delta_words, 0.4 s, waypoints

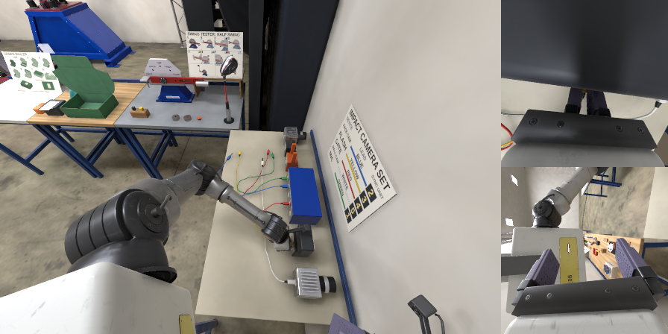R 140 390 -32, -84 19 51, 30 94 16, 94. L 152 806 229, 40 92 -2, -6 0 -100, 13. Base. Head 69 52. Camera 1664, 0 78 62, 100 0 0

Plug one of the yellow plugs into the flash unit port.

R right 2 up 1 tipaway 0 L tipaway 0 open 10 B500500500 E499500
